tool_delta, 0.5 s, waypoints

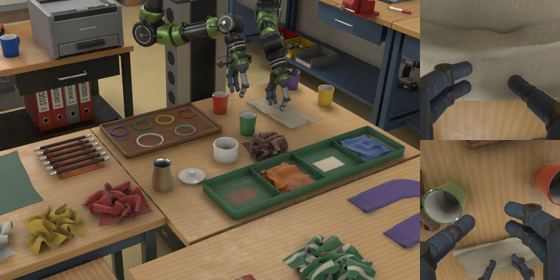R 114 866 1838, 1 100 0, -42 0 91, 32, tips 0 -25 145, 12 24 147, -12 24 147. L 272 963 1932, -1 100 0, 50 0 -87, 39, tips 0 28 145, 12 -27 146, -12 -28 146. Base. Camera 1003, 1 50 86, 100 -1 0

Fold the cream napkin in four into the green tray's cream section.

R425555531499495486501t500500500i500501500m500501500 L523456490500501500488t500494499i500504499m500504500 B500500500
